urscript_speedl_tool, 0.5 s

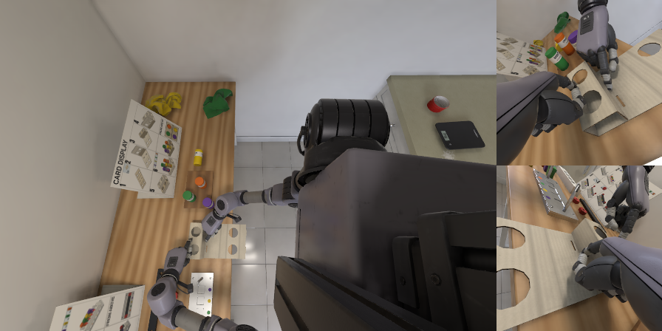R -166 974 19, -7 99 -8, -68 -11 -73, 0, tips 33 78 94, 26 110 121, 5 40 64, -11 38 59, -27 36 53. L -271 919 -94, 0 100 -1, 2 -1 -100, 0, tips 33 -78 95, 27 -113 120, 5 -40 64, -11 -37 59, -27 -36 54. Base. Camera 1854, 0 94 34, 100 0 0

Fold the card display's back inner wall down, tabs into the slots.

speedl(in_tool([0.000, 0.001, 0.001, 0.00, 0.00, 0.00]), a=5) # right
rq_move(255) # right
set_thumb([0.000, 0.000, 0.000]) # right
set_index([0.000, 0.000, 0.000]) # right
set_middle([0.000, 0.000, 0.000]) # right
set_ring([0.000, 0.000, 0.000]) # right
set_little([0.000, 0.000, 0.000]) # right
speedl(in_tool([0.001, 0.004, 0.007, 0.00, 0.00, 0.00]), a=5) # left
rq_move(255) # left
set_thumb([0.000, 0.000, 0.000]) # left
set_index([0.000, 0.008, 0.001]) # left
set_middle([0.000, 0.000, 0.000]) # left
set_ring([0.000, 0.000, 0.000]) # left
set_little([0.000, 0.000, 0.000]) # left
set_base([0.000, 0.000, 0.000])
